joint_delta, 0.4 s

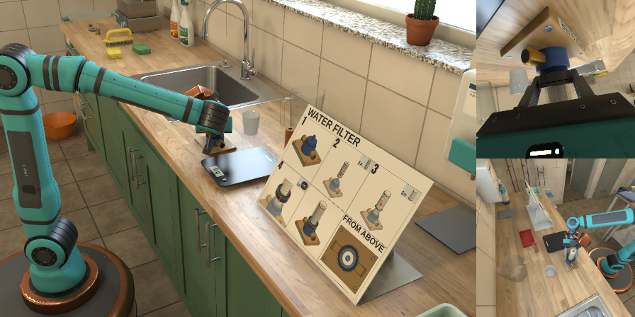R joints 33 -4 113 56 81 -107, 609 -137 59, 42 70 -57, -86 51 0, 57. Base. Camera -83 -1381 771, 46 73 -50, 85 -53 0

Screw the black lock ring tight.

R491448549531353601490 B500500500
